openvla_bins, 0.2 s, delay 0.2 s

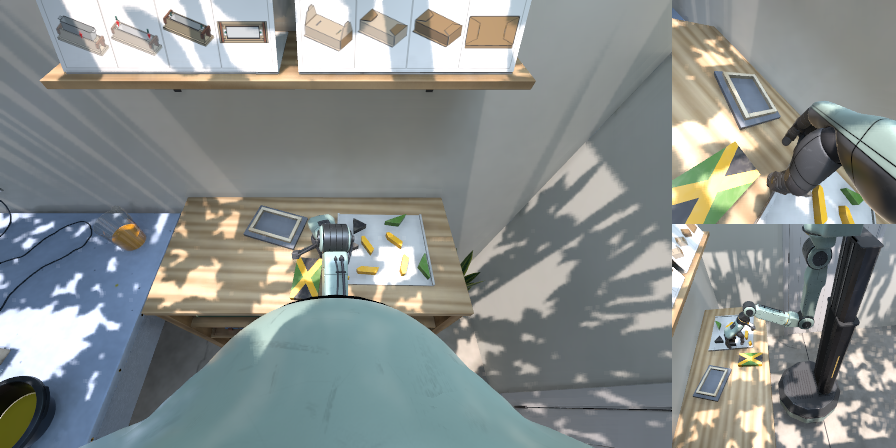R -54 68 884, 0 56 83, -25 -80 54, 34, tips 19 20 149, 20 94 151, 7 53 94, -13 49 79. Base. Head 0 56. Camera 891, 0 -56 -83

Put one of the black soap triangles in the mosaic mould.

128 128 128 128 128 128 254 128 125 127 131 131 128 130 141 129 128 128 128 128 128 128 128 128
